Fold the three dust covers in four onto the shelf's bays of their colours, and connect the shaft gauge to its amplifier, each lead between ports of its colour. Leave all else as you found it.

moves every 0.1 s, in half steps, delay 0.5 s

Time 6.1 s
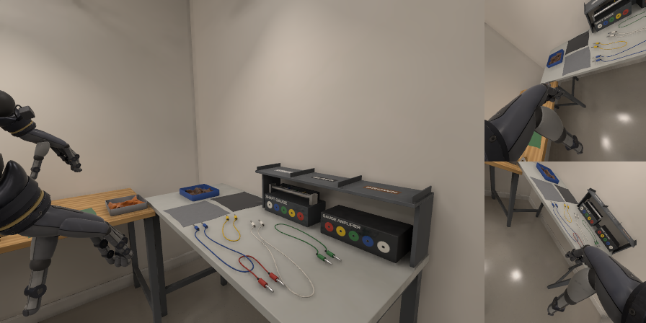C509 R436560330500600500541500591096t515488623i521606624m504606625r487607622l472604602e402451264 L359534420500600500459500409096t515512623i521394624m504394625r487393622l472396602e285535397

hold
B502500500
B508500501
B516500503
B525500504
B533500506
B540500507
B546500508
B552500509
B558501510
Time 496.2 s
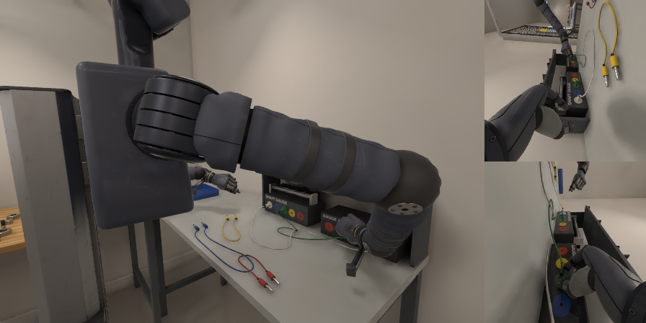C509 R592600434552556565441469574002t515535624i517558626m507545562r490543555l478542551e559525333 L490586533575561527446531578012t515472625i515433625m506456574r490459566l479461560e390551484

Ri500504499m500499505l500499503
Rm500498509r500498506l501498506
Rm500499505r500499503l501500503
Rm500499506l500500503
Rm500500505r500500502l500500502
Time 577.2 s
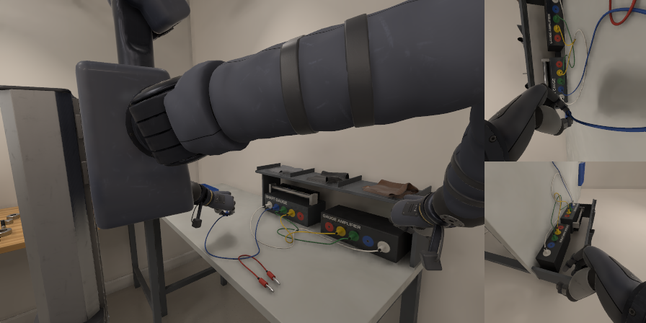C509 R606569379567561541448500586012t514528624i515566625m507543574r490540566l478539560e550490288 L485589467504566575400507499001t514464624i516441626m507455563r490457556l478458551e403552488

L542496476500512497500
L542498476500514497500e532508498
L542500476501514496500
L540500478500512494500
L540498478498512496500
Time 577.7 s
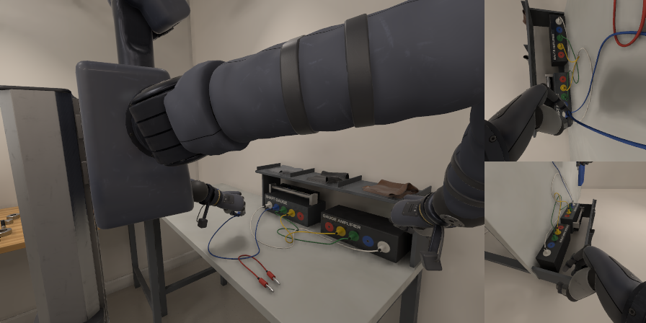C509 R606569379567561541448500586012t514528624i515566625m507543574r490540566l478539560e550490288 L497588462516566574401510512001t514464624i516441626m507455563r490457556l478458551e409556487

L540498475500514497500
L543496472501514496500
L545498473501514496500
L546498475500514497500
L545498476500514497500e537500496
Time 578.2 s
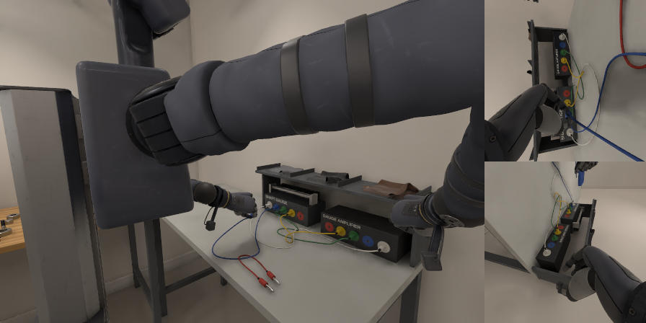C509 R606569379567562541448500586012t514528624i515566625m507543574r490540566l478539560e550490288 L507588456525565572403513522001t514464624i516441626m507455563r490457556l478458551e416558485

L545498476498512496500e537500496
L545498476498512496500t503487496i502513496
L543498475500514497500
L542498476501514496500
L542498476501514496500
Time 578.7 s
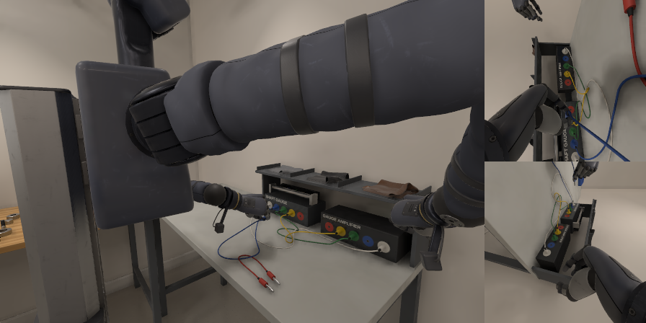C509 R606569379567561541448500586012t514528624i515566625m507543574r490540566l478539560e550490288 L521587448537564568408515536001t514464624i516441626m507455563r490457556l478458551e426561483

L542498476500514497500
L542500476498514496500
L543500478500512494500
L542502479500512497500
L542500482500512497500e532490498
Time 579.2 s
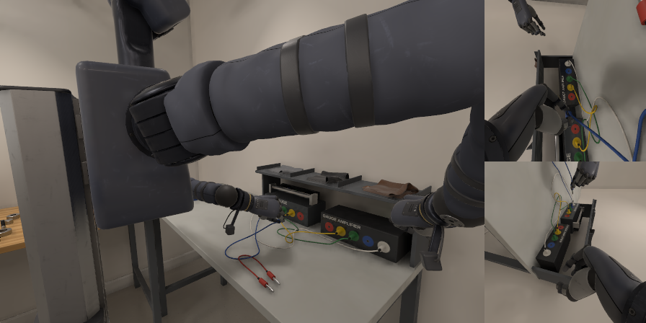C509 R606569379567561541448500586012t514528624i515566625m507543574r490540566l478539560e550490288 L533587441547562563413518546001t516464624i515441626m507455563r490457556l478458551e435561481

L542498482497512497500
L543500478497510497500
L546500475497510497500
L547504476497510497500
L549506480497510497500t501486496i502515495
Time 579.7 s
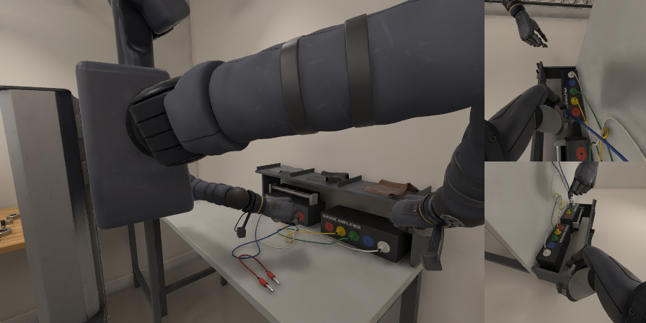C509 R606569379567561541448500586012t514528624i515566625m507543574r490540566l478539560e550490288 L545587435555560557420520556001t516464624i515441626m507455563r490457556l478458551e443561479

L546508480497508497500t501487496i502513495
L546506480497508497500t501485495i503516494
L543506480499510499500t501487496i502513496
L543504480499510499500t501486495i502514495
L542502482497510497500t501487496i502513496
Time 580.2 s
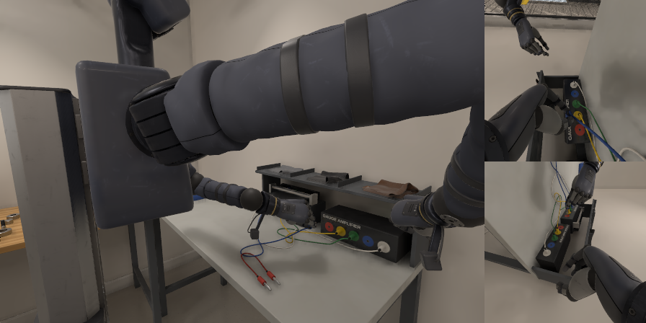C509 R606569379567561541448500586012t514528624i515566625m507543574r490540566l478539560e550490288 L558587429562560550426524563001t516464624i515441626m507455563r490457556l478458551e452560475

L541502483497508497500
L538504483497508497500e529488486
L534502485497508497500e528488488
L532504489499508499500t500486495i502515495
L529506492499508499500t500487496i502514496
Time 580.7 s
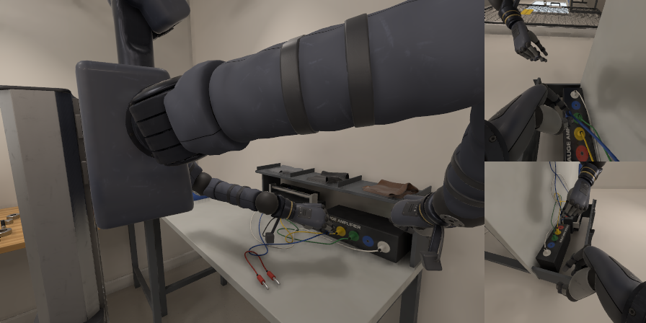C509 R606569379567561541448500586012t514528624i515566625m507543574r490540566l478539560e550490288 L570589423567560544432526568001t516464625i516441626m507455563r490457556l478458551e461559470

L528506496499508499500
L527510498497508497500t501487496
L524512498497508497500
L521512498
L520514499
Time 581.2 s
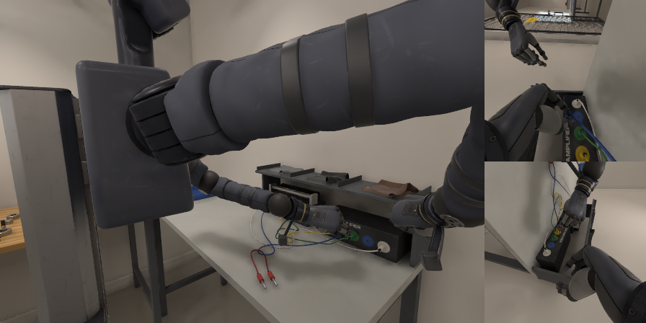C509 R606569379567561541448500586012t514528624i515566625m507543574r490540566l478539560e551490288 L579590419571559538437529572001t516464625i516441626m507455563r490457556l478458551e467557467

L516524501500502500500
L513530501
L513532501
L511522500
L504510501
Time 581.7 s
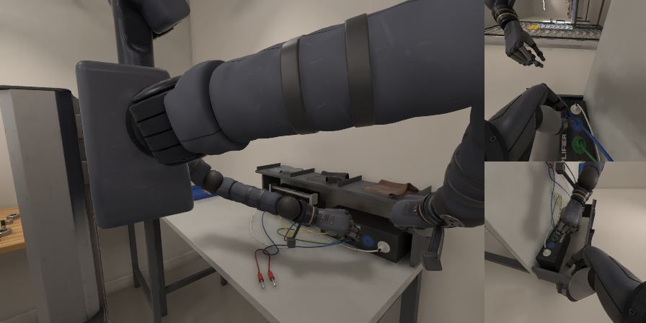C509 R606569379567561541448500586012t514528624i515566625m507543574r490540566l478539560e550490288 L587593419574559533442531576001t515465625i515441627m507455563r490457556l478458551e471556462

L500502500
hold
hold
hold
hold
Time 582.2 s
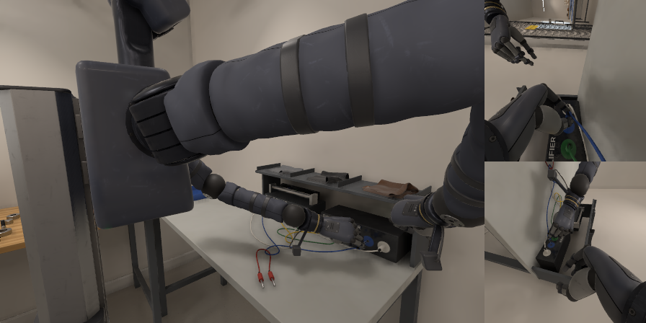C509 R606569379567561541448500586012t514528624i515566625m507543574r490540566l478539560e551490288 L591600419574559532443531576001t515465625i515441627m507455563r490457556l478458551e472559457

L500498500
L501498501
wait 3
L500500503501500499500
L500500506503502497500
L502502507504502496500
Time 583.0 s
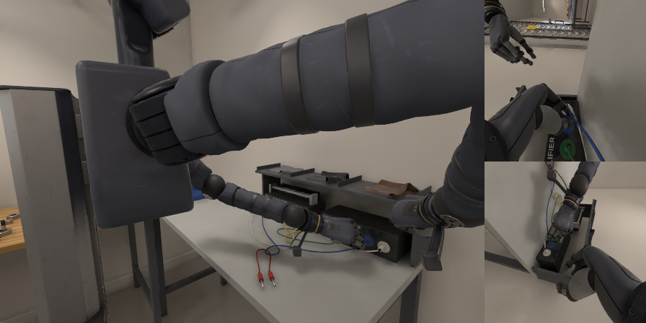C509 R606569379567561541448500586012t514528624i515566625m507543574r490540566l478539560e551490288 L591600419574559532443531576001t515465625i515441627m507455563r490457556l478458551e472558457

L504500507504502496500
L504500504
L506500505
hold
hold
hold
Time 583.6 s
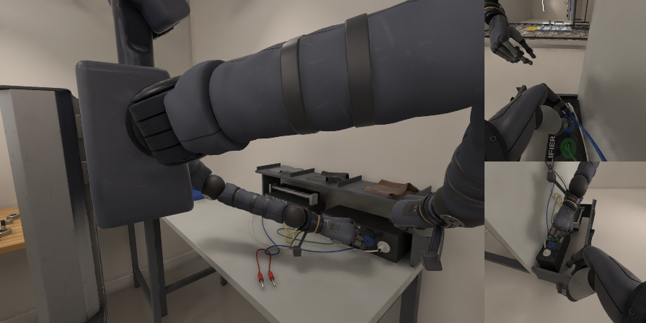C509 R606569379567561541448500586012t514528624i515566625m507543574r490540566l478539560e551490288 L591600420576556533444530577001t515465625i515441627m507455563r490457556l478458551e471560456

hold
L500502500
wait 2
L501500501
L503500503
L504498504
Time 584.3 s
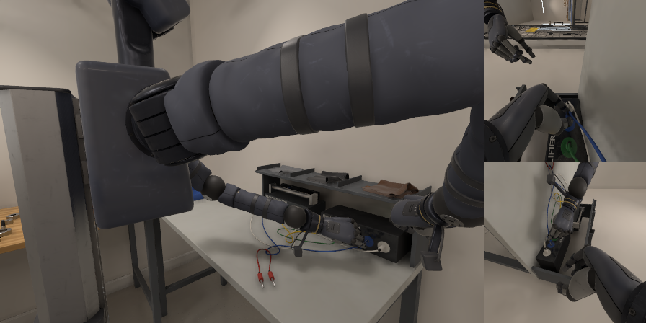C509 R606569379567561541448500586012t514528624i515566625m507543574r490540566l478539560e551490288 L592600421576556533445530578001t515465625i515441627m507455563r490457556l478458551e472559455

L504498504
L504498504
hold
hold
L500500500
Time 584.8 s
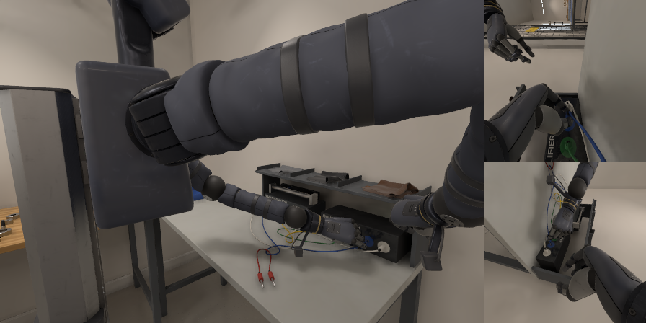C509 R606569379567561541448500586012t514528624i515566625m507543574r490540566l478539560e551490288 L593600421576556533445530578001t515465625i515441627m507455563r490457556l478458551e472559455

hold
Lt501485495i503515494
L501500501t501482494i503519493
L503498503t501481494
L504498504t501481493
L504498504
L506498505
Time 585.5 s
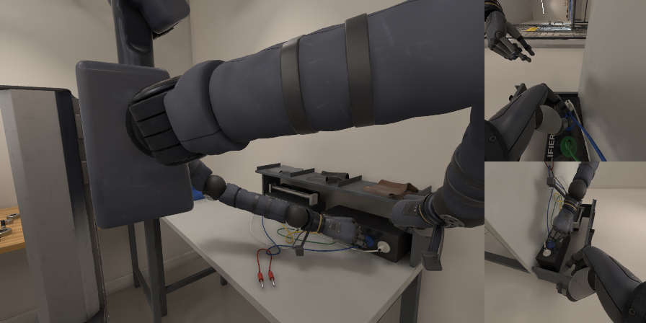C509 R606569379567561541448500586012t514528624i515566625m507543574r490540566l478539560e551490288 L594600422576556533445530578001t515465625i516441627m507455563r490457556l478458551e472559455

L509498505
L510500507t502481493i504521492
L510500510t502477491i505525489
L510500512t501474489i505528487
L513502512t501470487i505531485
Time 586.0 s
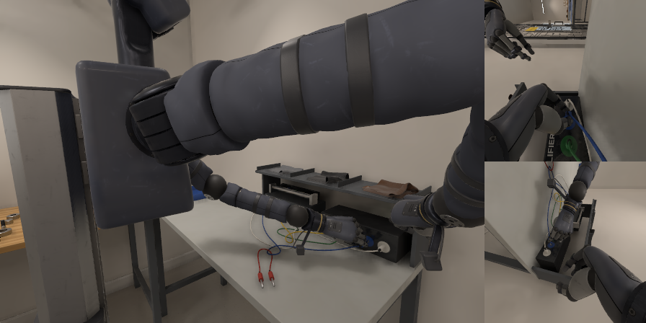C509 R606569379567561541448500586012t514528624i515566625m507543574r490540566l478539560e551490288 L595599423576556532445530578001t515464625i515441627m507455563r490457556l478458551e473558455

L512502511t502467484i506533483
L510500512t503464482i507536480
L515500514
L516502515t503465482
L517500516
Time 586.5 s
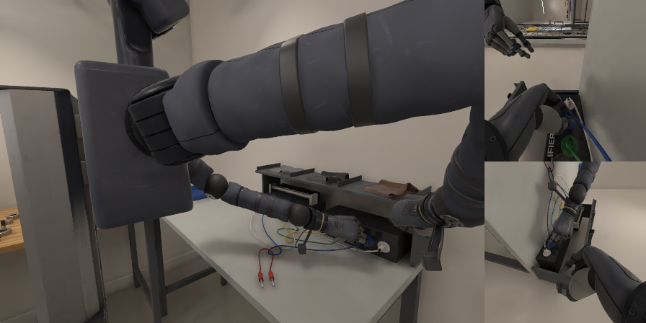C509 R605569379567561541448500586012t514528624i515566625m507543574r490540566l478539560e550490288 L597600424576556532445530578001t516464625i516442626m507455563r490457556l478458551e475557454

L519500518
L517502516
L515502514
hold
hold
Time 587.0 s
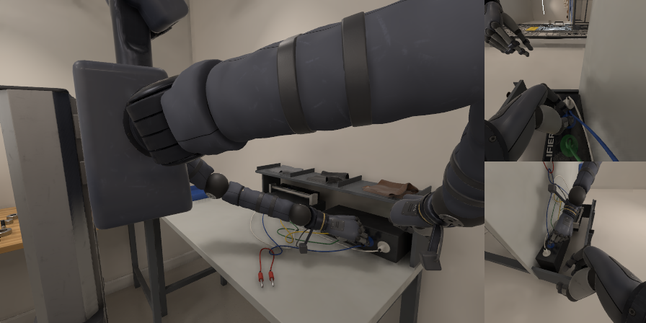C509 R605569378568561541448500586012t514528624i515566625m507543574r490540566l478539560e550490288 L597599424577556532445531578000t517464625i516442626m507455563r490457556l478458551e476557453

L509502511
hold
hold
L504502507
L503502503t501465482
L500502500
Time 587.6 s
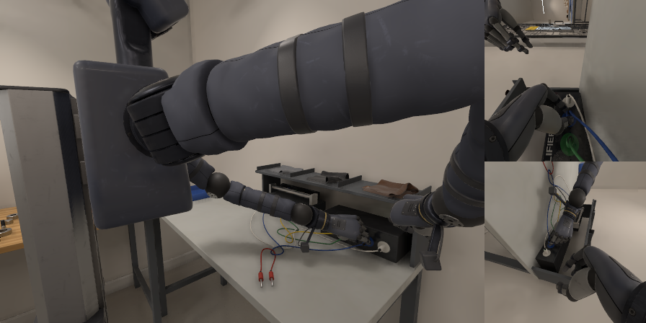C509 R605569379567561541448500586012t514528624i515566625m507543574r490540566l478539560e551490288 L599599426577556532445531578000t517464625i516442626m507455563r490457556l478458551e477556452

L497500500
L497500500
Lt502472488i506529486m500500499l500500499
Lt500480492i504522491r499499499l500499499
Lt500482494i503518493
hold
Lt500481493
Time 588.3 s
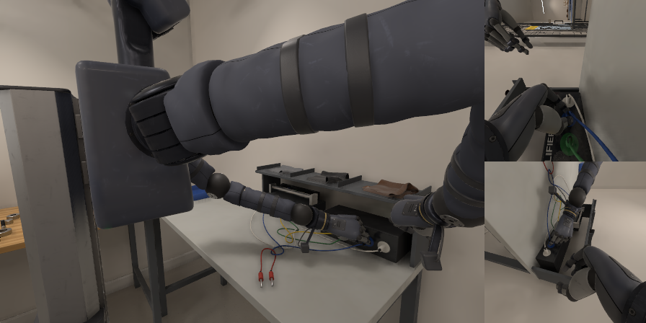C509 R606569379567562541448500586012t514528624i515566625m507543574r490540566l478539560e551490289 L599600425576556532445530578000t515464624i516442626m507455563r490457556l478458551e476557453

hold
hold
Lt500490497i501510497
Lt500501500i500501500
Lt500502500i500499500
Lt500503500i500498500
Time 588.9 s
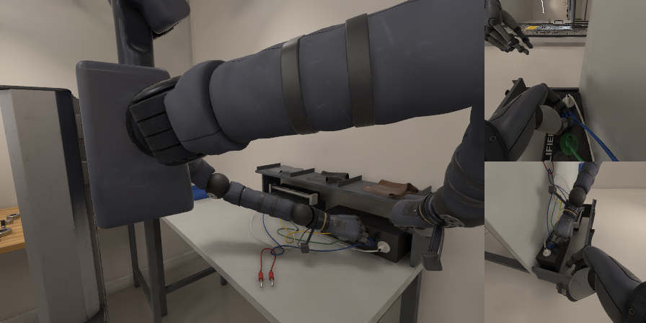C509 R606569379567561541448500586012t514528624i515566625m507543574r490540566l478539560e551490288 L598600425576556533445530578001t514465625i515441626m507455562r489457555l478457550e476557453

Lt500503500i500497500
Lt500506500i499494499m500500502r500501502l500501502
Lt500504500i499496499m500501507r500501504
Lt501502499m500501505r500502507l500502504
Lm500501507r500501504l501502505
Li500501500m499499504r501503504l501501503
Lt500499500m499499504r501502504l501502503
Lm500500502r500501503l501501503
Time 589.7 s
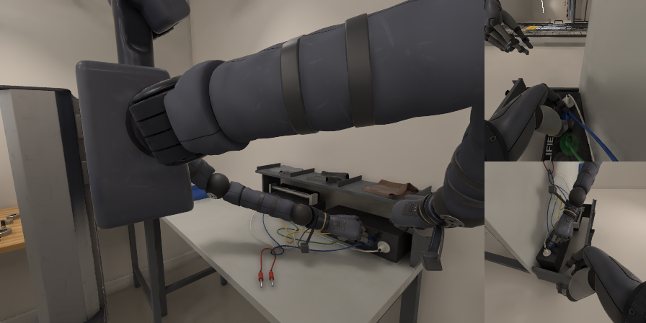C509 R606569379567561541448500586012t514528624i515566625m507543574r490540566l478539560e550490288 L598600425576556533445530578008t514469625i515437626m507455563r490457555l478458551e476557453

Lm500500502
Lr500499501
Lm500500502r500499501l500500501
L494490497
L483476495m500501501r500500501
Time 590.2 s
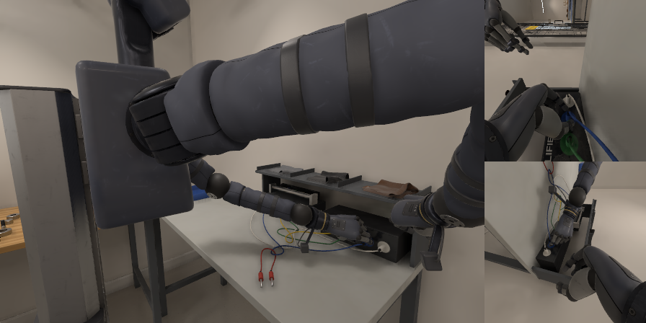C509 R606569379567561541448500586012t514528624i515566625m507543574r490540566l478539560e551490288 L598600425576556533445530578011t515471624i515435626m506455571r490461563l478461556e476557453

L474468489
L470468488
L471472487500504500500
L473480488501510501500
L474484489502516504500
L473484491502520504500
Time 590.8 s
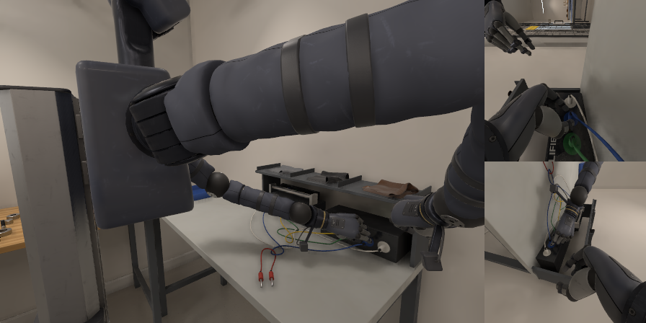C509 R606569379567561541448500586012t514528624i515566625m507543574r490540566l478539560e551490288 L596596425576556533445530578009t515470624i515435626m506456574r490460566l479461559e474555458

L469486490504522504500
L467488488504522504500
L469488490503524506500
L469488490503526506500
L470488494504524507500
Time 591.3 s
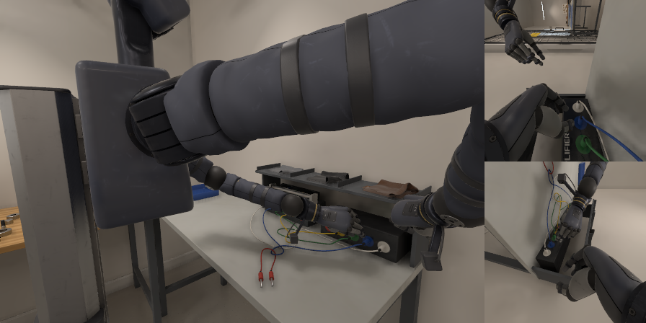C509 R606569379567561541448500586012t514528624i515566625m507543574r490540566l478539560e551490288 L589590421578557527451529582009t515470624i515435626m506457574r490460566l479461559e473549469

L470490491504526507500
L470492491503526506500
L467494491503526506500
L466492490504528507500
L466488490504528507500
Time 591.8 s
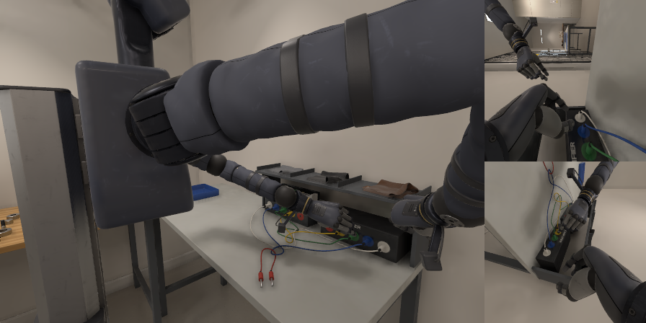C509 R606569379567561541448500586012t514528624i515566625m507543574r490540566l478539560e551490288 L580587417580559511469524592009t515470624i515435626m506457574r490460566l479461559e474536479

L467490491504528507500
L469494490506528505500
L469494490506528505500
L469496490504528507500
L469498492504528507500
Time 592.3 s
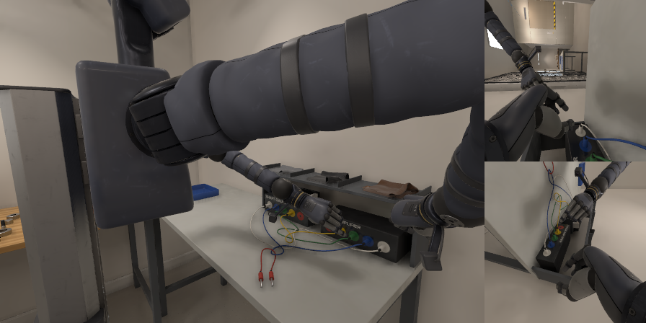C509 R606569379567561541448500586012t514528624i515566625m507543574r490540566l478539560e550490288 L571585414578563495492519598009t515470624i515435626m506457574r490460566l479461559e476523484

L469500492504530504500
L466502492506530503500
L466502492506530500500
L466504492506530500500
L464506494504530501500
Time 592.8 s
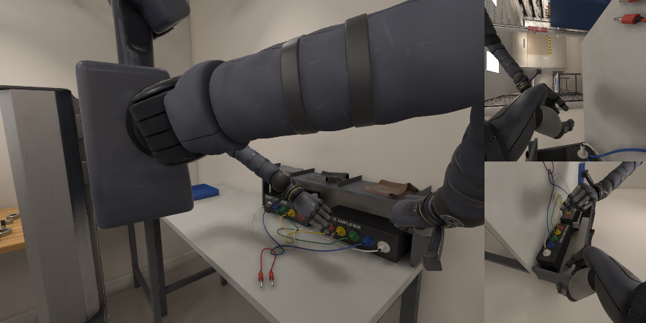C509 R606569379567561541448500586012t514528624i515566625m507543574r490540566l478539560e551490288 L562584411571568478516514598009t515470624i515435626m506457574r490460566l479461559e478513484

L464506494506530500500
L467506491506528500500
L466506490506528500500
L467506491506530500500
L467506491506530500500
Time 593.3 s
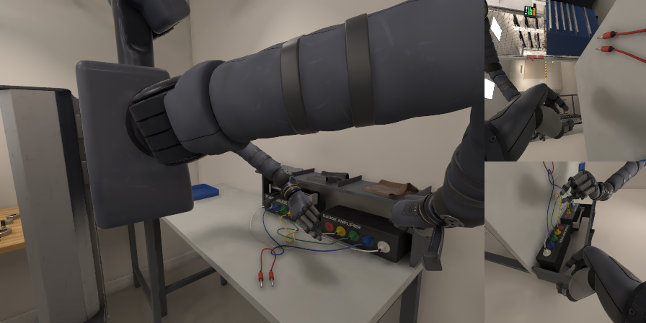C509 R606569379567561541448500586012t514528624i515566625m507543574r490540566l478539560e551490288 L553584409562570463542510590009t515470624i515435626m506457574r490460566l479461559e480509483

L469508492506528500500e510504490
L470508494504528501500e503510494
L470508494504528501500e504516493
L471510492506528500500e505518491
L474512492506528500500e510516487
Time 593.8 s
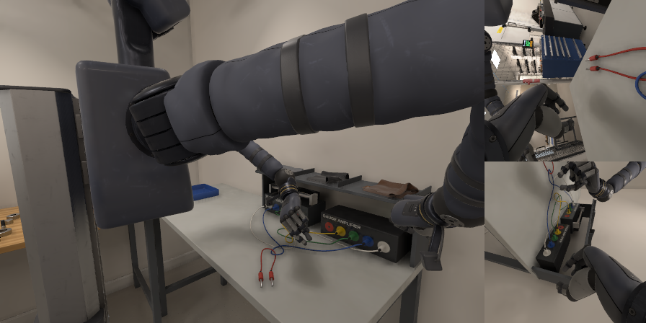C509 R606569379567561541448500586012t514528624i515566625m507543574r490540566l478539560e551490288 L543586406550571451565505576009t515470624i515435626m506457574r490460566l479461559e483507481

L476512494506528500500
L476510496506526500500
L476510496506526500500
L479512496504526501500e509516484
L479512496503524500500e507522487
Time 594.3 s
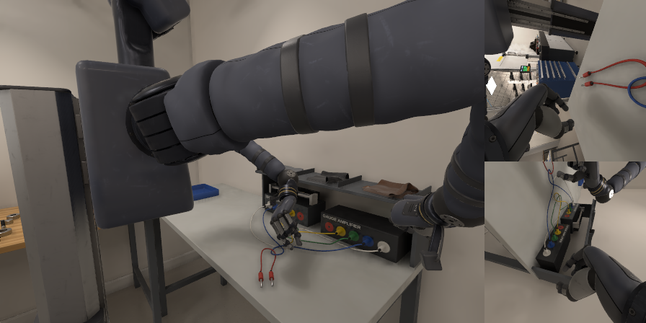C509 R606569379567561541448500586012t514528624i515566625m507543574r490540566l478539560e550490288 L535589404537574443583502556009t515470624i515435626m506457574r490460566l479461559e484511479

L480514498503524500500e509516484
L483514498500524500500
L483518498500524500500
L484520499500522500500
L486522500500522500500
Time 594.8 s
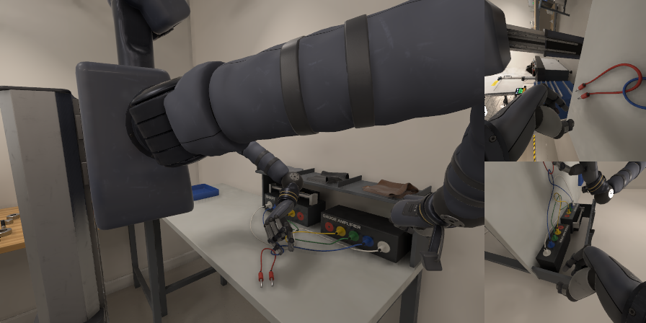C509 R606569379567561541448500586012t514528624i515566625m507543574r490540566l478539560e550490288 L528592402522576439594500534009t515470624i515435626m506457574r490460566l479461559e487513475

L486520500500522500500
L489518500501520501500e502522483
L492518500503518500500e502526483
L490520499500518500500
L493516499500514500500
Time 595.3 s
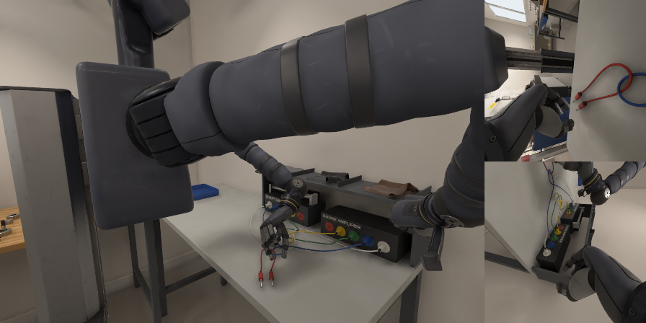C509 R606569379567561541448500586012t514528624i515566625m507543574r490540566l478539560e550490288 L523597402509577436599500514009t515470624i515435626m506457574r490460566l479461559e490517469

hold
hold
hold
L499506499
L500512497
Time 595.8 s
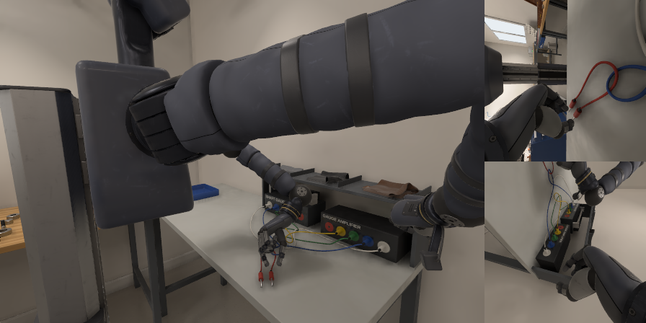C509 R606569379567561541448500586012t514528624i515566625m507543574r490540566l478539560e551490288 L520601402498577436600500497009t515470624i515435626m506457574r490460566l479461559e491522465

L498514496
L497514497
L496516496
L498516496
L500514497
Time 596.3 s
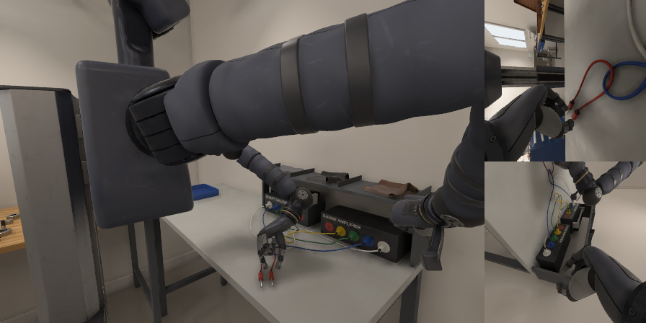C509 R606569379567561541448500586012t514528624i515566625m507543574r490540566l478539560e551490288 L519604402496577436600500494009t515470624i515435626m506457574r490460566l479461559e491523464

L500512497
L500508497
hold
hold
Lt501496500i501506500
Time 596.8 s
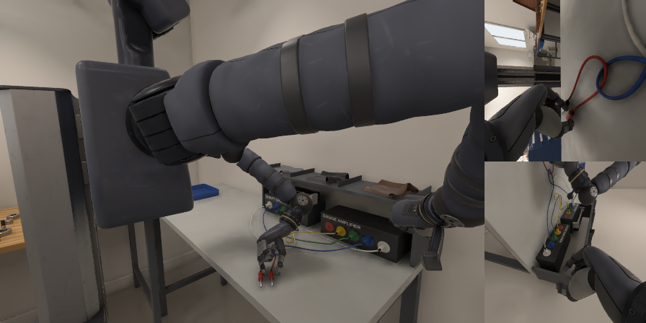C509 R606569379567561541448500586012t514528624i515566625m507543574r490540566l478539560e551490288 L519608401496577436600500494009t515470624i515436626m506457574r490460566l479461559e491526462

hold
Lt500496500i501507499
Lt500496500i501508499
Lt500496500i501508499
Lt500497499i501505498
Lt501489496i502513495m500500498r500500498l500499498
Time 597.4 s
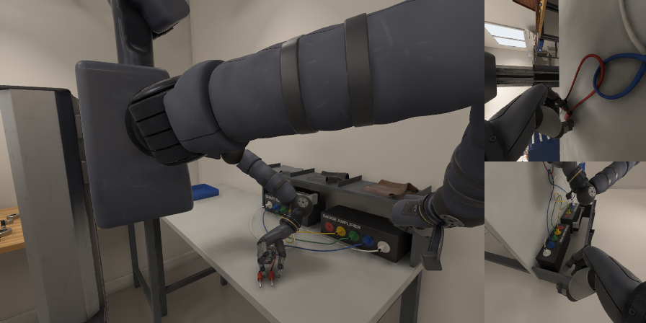C509 R606569379567561541448500586012t514528624i515566625m507543574r490540566l478539560e551490288 L519608400496577436600500494007t515469624i515437626m506457574r490460566l479461559e491527461

Lt502481493i504521491m500500497r500500497l501500497
Lt502479491i504523490m500500497l501499497
Lt502479492i504523490m500500497r500500497l501499497
Lm500500497r500500497
Lm500500497r500500497l500500498
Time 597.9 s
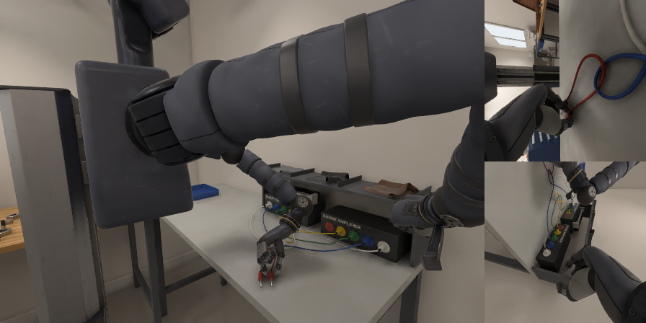C509 R605569379567561541448500586012t514528624i515566625m507543574r490540566l478539560e551490288 L519608400496577436600500494002t515466624i516441626m506457574r490460566l479461559e491527461

R502500504 L502508507t504480492i501523490m500500497r500500497l500500498
hold
Lt505480492m500500497r500499497l500499498
hold
Lm500500497l500499498
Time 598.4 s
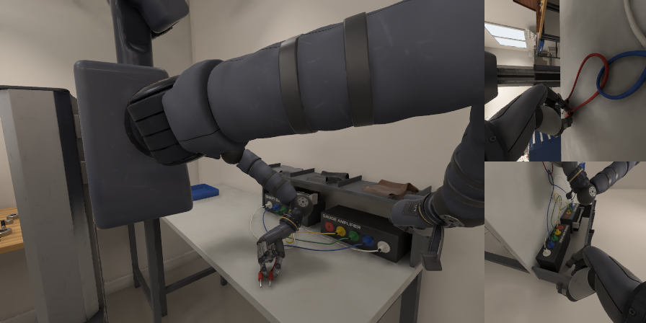C509 R605569378567561541448500586012t514528624i515566625m507543574r490540566l478539560e551490288 L519608400496577436600500494000t514464624i519441626m506456569r490460561l479460555e491526461

R500500497 Lm500499498r499499499
L503496500
L504486498
L504480498500498500500t503482493i503519492m500499499r500499499
L506482500500494500500t501489497i502512496l500499500
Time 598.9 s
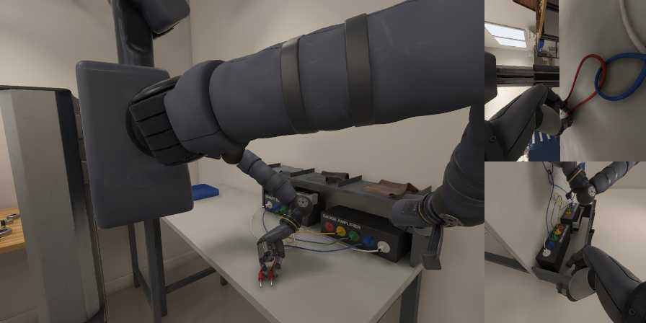C509 R605569379567561541448500586012t514528624i515566625m507543574r490540566l478539560e551490289 L519608400496577436600500494000t515464624i516442625m506456565r491459557l479459552e491527461

L511486500499488499500t501491497i502510497r500498499
L517490497499484499500
L523494497500480500500
L527496498500478500500
L530496498500476500500
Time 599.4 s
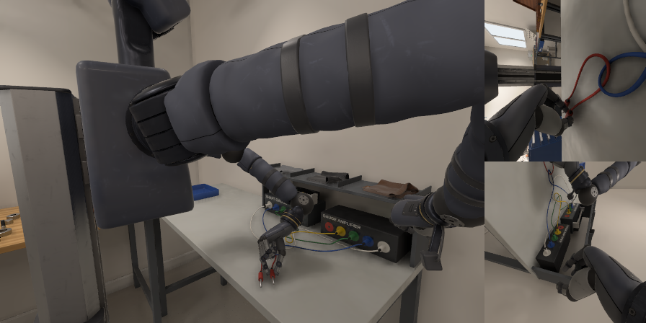C509 R606569379567562541448500586012t514528624i515566625m507543574r490540566l478539560e550490288 L520605400497577436600500495001t516464624i516442625m506455563r490458556l478459551e491525463

L532494498500476500500
L537494499500476500500
L540496499500474500500
L538496500500474500500
L537496505499474499500
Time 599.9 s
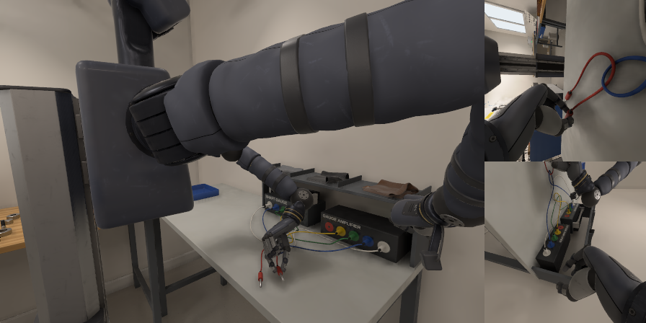C509 R606569379567561541448500586012t514528624i515566625m507543574r490540566l478539560e550490288 L526603399508577436599500512002t516465624i516442626m506455563r490457556l478458551e490525465

L531498508499474499500
L524500512500474500500
L519500512500472500500
L517498511500472500500
L516500509500474500500
